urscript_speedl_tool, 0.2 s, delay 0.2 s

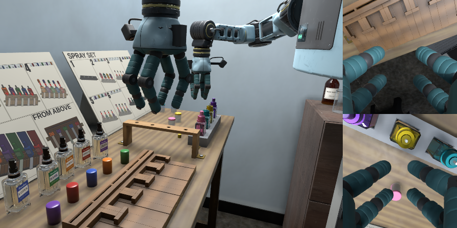R 107 173 900, 1 100 -1, 10 -1 -100, 17, tips 19 -17 131, 19 16 131, -19 16 131, -19 -16 130. L -18 95 423, 0 100 0, 67 0 74, 32, tips 19 24 131, 19 -24 131, -19 -24 131, -19 24 131. Base. Camera 301, 1 27 96, 100 -4 0

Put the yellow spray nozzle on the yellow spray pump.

speedl(in_tool([-0.178, 0.107, 0.011, 0.01, 0.00, -1.02]), a=5) # right
rq_move(210) # right
set_thumb([0.000, 0.000, 0.000]) # right
set_index([0.000, 0.000, 0.000]) # right
set_middle([0.000, 0.000, 0.000]) # right
set_ring([0.000, 0.000, 0.000]) # right
speedl(in_tool([-0.001, -0.001, 0.000, 0.00, 0.00, 0.00]), a=5) # left
rq_move(182) # left
set_thumb([0.000, 0.000, 0.000]) # left
set_index([0.000, 0.000, 0.000]) # left
set_middle([0.000, 0.000, 0.000]) # left
set_ring([0.000, 0.000, 0.000]) # left
set_base([0.000, 0.000, 0.00])
